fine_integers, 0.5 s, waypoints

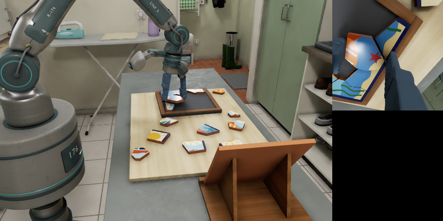R 470 230 919, -17 -9 -98, -86 -47 19, 65. Base. Camera 599 -777 1355, -11 89 -44, 99 12 -2
47049,23003,91857,25529,-15209,-1437,6470,0,0,0

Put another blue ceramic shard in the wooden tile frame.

46333,23018,90724,25542,-15224,-1410,5886,-48,-6,0
